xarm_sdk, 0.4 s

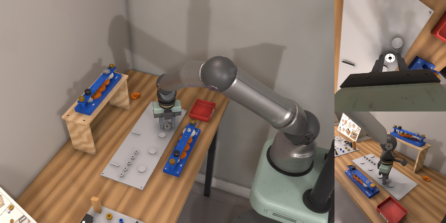R 536 -25 15, 0 0 -100, -86 -51 0, 36. Camera 122 903 1025, 30 -67 -67, -92 -39 -2
arm.set_servo_cartesian([536.3, -24.8, 15.0, -180.0, -0.2, -59.1])
arm.set_gripper_position(281)

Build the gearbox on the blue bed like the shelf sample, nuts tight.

arm.set_servo_cartesian([536.3, -24.8, 18.8, -180.0, -0.1, -59.1])
arm.set_gripper_position(0)
